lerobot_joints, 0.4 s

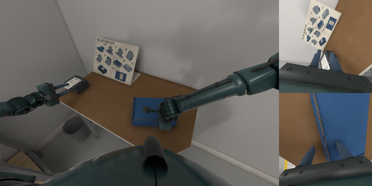R joints 97 20 -128 116 59 -57 13, 402 -72 73, 30 3 -95, 95 8 31, 70. L joints 80 87 -116 92 -125 -21 127, 509 473 161, 90 -29 -31, -35 -7 -94, 30. Torso joints 495. Base. Camera 109 8 575, 70 7 -71, 10 -99 0
{"right_j1.pos": 97.3, "right_j2.pos": 20.3, "right_j3.pos": -128.4, "right_j4.pos": 115.5, "right_j5.pos": 58.5, "right_j6.pos": -56.8, "right_j7.pos": 13.3, "right_grip.pos": 64, "left_j1.pos": 79.7, "left_j2.pos": 87.2, "left_j3.pos": -116.4, "left_j4.pos": 92.2, "left_j5.pos": -125.1, "left_j6.pos": -21.2, "left_j7.pos": 127.3, "left_grip.pos": 27, "t1.pos": 495.4, "forward.pos": 0.0, "left.pos": 0.0, "turn_left.pos": 0.0}

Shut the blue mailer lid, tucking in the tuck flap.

{"right_j1.pos": 96.6, "right_j2.pos": 20.4, "right_j3.pos": -128.4, "right_j4.pos": 114.7, "right_j5.pos": 58.9, "right_j6.pos": -56.5, "right_j7.pos": 12.5, "right_grip.pos": 63, "left_j1.pos": 86.0, "left_j2.pos": 81.3, "left_j3.pos": -123.9, "left_j4.pos": 73.3, "left_j5.pos": -149.2, "left_j6.pos": -34.0, "left_j7.pos": 144.4, "left_grip.pos": 27, "t1.pos": 497.1, "forward.pos": 0.1, "left.pos": 0.1, "turn_left.pos": 0.0}
